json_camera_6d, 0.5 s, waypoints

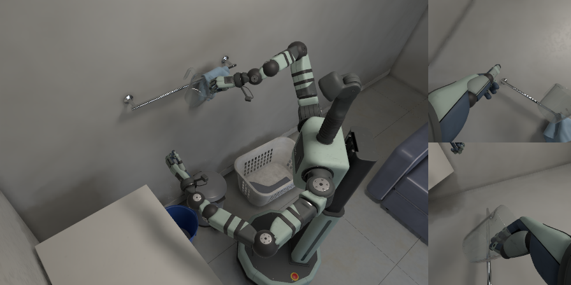R -6 -231 1473, -59 28 76, -81 -11 -58, 0, tips 12 32 104, 17 43 106, 3 42 105, -11 44 102. L -127 49 1322, 15 -75 64, 94 32 15, 0, tips 54 -80 67, 19 -67 88, 4 -70 93, -11 -66 88. Camera 2191, 8 -66 -75
{"right": {"position": [-0.006, -0.231, 1.473], "rotation": [0.078, 0.955, -0.285, -0.807, -0.108, -0.581], "gripper": 0.000, "thumb": [0.012, 0.032, 0.104], "index": [0.017, 0.043, 0.106], "middle": [0.003, 0.042, 0.105], "ring": [-0.011, 0.044, 0.102]}, "left": {"position": [-0.127, 0.049, 1.322], "rotation": [0.321, -0.579, -0.749, 0.935, 0.318, 0.154], "gripper": 0.000, "thumb": [0.054, -0.080, 0.067], "index": [0.019, -0.067, 0.088], "middle": [0.004, -0.070, 0.093], "ring": [-0.011, -0.066, 0.088]}}

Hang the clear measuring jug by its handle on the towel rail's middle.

{"right": {"position": [-0.049, -0.199, 1.574], "rotation": [-0.020, 0.943, -0.333, -0.810, -0.210, -0.547], "gripper": 0.000, "thumb": [0.015, 0.060, 0.090], "index": [0.015, 0.023, 0.095], "middle": [0.004, 0.035, 0.101], "ring": [-0.010, 0.039, 0.100]}, "left": {"position": [-0.127, 0.049, 1.322], "rotation": [0.321, -0.580, -0.749, 0.935, 0.318, 0.154], "gripper": 0.000, "thumb": [0.054, -0.080, 0.067], "index": [0.019, -0.068, 0.088], "middle": [0.004, -0.070, 0.093], "ring": [-0.011, -0.066, 0.088]}}
